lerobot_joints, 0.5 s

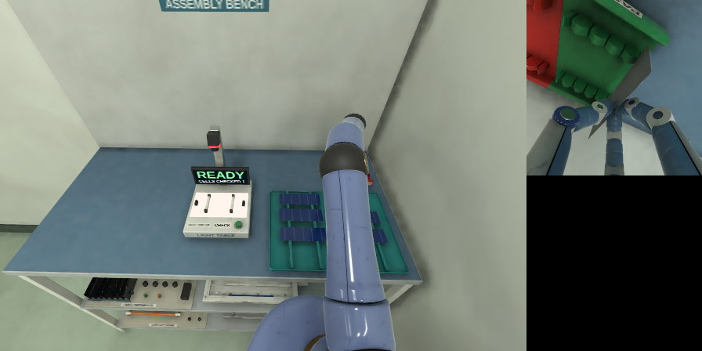R joints -1 62 -31 57 41 45 -120, 760 -143 80, 41 -4 -91, 6 100 -2, 0, tips 0 -8 147, 7 4 146, -7 4 146. Torso joints 570. Base. Head 0 46. Camera 21 151 736, 70 0 -72, 0 -100 0
{"j1.pos": -1.3, "j2.pos": 61.5, "j3.pos": -30.6, "j4.pos": 57.4, "j5.pos": 40.7, "j6.pos": 45.5, "j7.pos": -119.6, "grip.pos": 0, "thumb_x.pos": 0.0, "thumb_y.pos": -8.4, "thumb_z.pos": 146.6, "index_x.pos": 6.6, "index_y.pos": 3.5, "index_z.pos": 146.2, "middle_x.pos": -6.6, "middle_y.pos": 4.0, "middle_z.pos": 146.4, "t1.pos": 570.1, "forward.pos": 0.0, "left.pos": 0.0, "turn_left.pos": 0.0, "pan.pos": 0.0, "tilt.pos": 45.7}

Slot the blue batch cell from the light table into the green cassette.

{"j1.pos": -1.0, "j2.pos": 63.2, "j3.pos": -30.6, "j4.pos": 56.2, "j5.pos": 40.1, "j6.pos": 46.4, "j7.pos": -118.8, "grip.pos": 0, "thumb_x.pos": 0.0, "thumb_y.pos": -1.8, "thumb_z.pos": 143.4, "index_x.pos": 2.8, "index_y.pos": -1.1, "index_z.pos": 143.3, "middle_x.pos": -3.6, "middle_y.pos": -0.7, "middle_z.pos": 144.2, "t1.pos": 570.1, "forward.pos": 0.0, "left.pos": -0.1, "turn_left.pos": 0.0, "pan.pos": 0.0, "tilt.pos": 45.7}
